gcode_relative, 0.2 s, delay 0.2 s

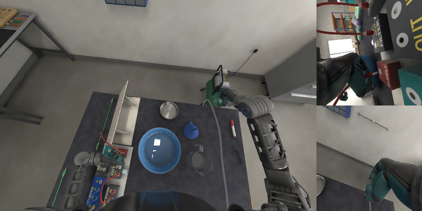R 469 -348 290, 4 16 -99, 97 -24 0, 12, tips 17 28 107, 17 66 107, 7 44 74, -10 41 66. L 182 235 83, 60 -60 -53, 71 71 0, 2, tips 17 -34 106, 18 -58 108, 7 -46 62, -10 -43 55. Base. Head 0 69. Camera 216 0 855, 36 0 -93, 0 -100 0

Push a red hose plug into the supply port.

T1 G91 G1 X0.0 Y0.0 Z0.0 A0.0 B0.0 C0.0 S11.6
T2 G91 G1 X-2.6 Y-2.4 Z-5.2 A0.0 B0.0 C0.0 S0.0
